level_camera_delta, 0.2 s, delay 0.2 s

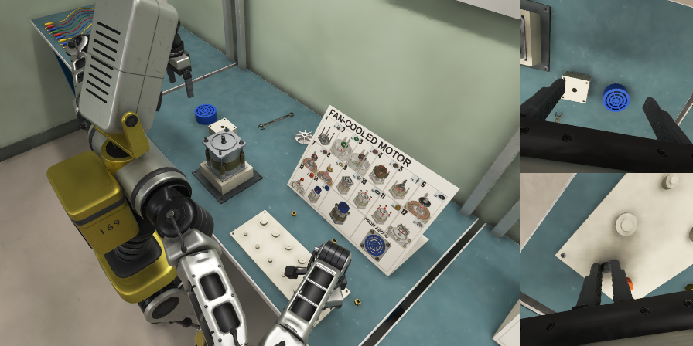R 154 845 348, 0 100 0, -13 0 99, 15. L -273 637 1005, 1 100 0, -64 1 77, 110. Base. Camera 863, 0 73 68, 100 0 0

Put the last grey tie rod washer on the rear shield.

R498480504500499500495 L500500500 B500500500
